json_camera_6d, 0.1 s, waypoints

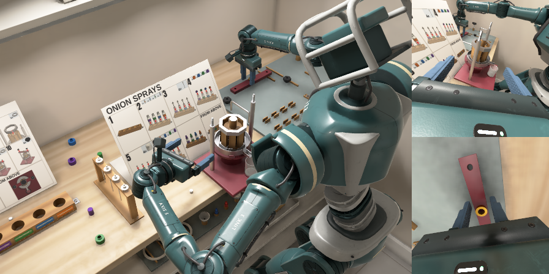R 175 -240 1778, 6 73 69, -61 -52 60, 41. L -35 39 1236, 58 -39 72, 81 37 -45, 109. Base. Camera 1057, -3 -74 -67
{"right": {"position": [0.175, -0.240, 1.778], "rotation": [-0.790, 0.456, -0.410, -0.610, -0.515, 0.602], "gripper": 0.041}, "left": {"position": [-0.035, 0.039, 1.236], "rotation": [0.092, -0.842, -0.532, 0.811, 0.374, -0.450], "gripper": 0.109}, "base": [0.000, 0.000, 0.000]}

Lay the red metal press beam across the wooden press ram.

{"right": {"position": [0.175, -0.228, 1.787], "rotation": [-0.792, 0.456, -0.406, -0.608, -0.519, 0.601], "gripper": 0.041}, "left": {"position": [-0.035, 0.039, 1.236], "rotation": [0.092, -0.842, -0.532, 0.811, 0.374, -0.450], "gripper": 0.109}, "base": [0.000, 0.000, 0.000]}
